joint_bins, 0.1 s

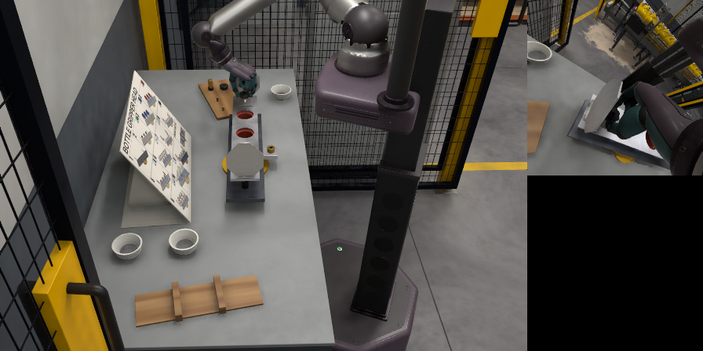R joints 44 82 63 91 -66 98 -157, 437 -79 165, -1 0 -100, -95 -30 1, 15, tips 15 26 124, 15 67 125, 6 45 63, -10 43 56, -22 42 51. Torso joints 865. Base. Camera -146 1282 1033, 27 -72 -63, -93 -36 0

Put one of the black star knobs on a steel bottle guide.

128 128 127 128 128 127 128 1 128 128 128 128 128 128 128 128 128 128 128 128 128 128 128 128 128 128 128
